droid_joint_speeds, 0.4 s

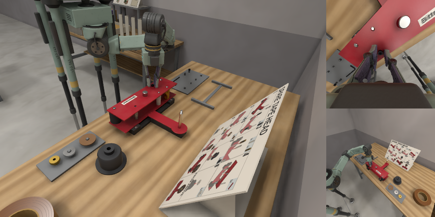R joints -58 91 61 114 76 116 150, 632 31 109, 0 1 -100, -50 -87 0, 18. Torso joints 571. Base. Camera 1178 -444 522, -56 56 -61, 68 73 5

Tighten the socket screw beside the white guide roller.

[-0.01, 0.02, 0.01, 0.00, -0.01, -0.02, -0.15, 0.85, 0.000, 0.000, 0.000, 0.000]
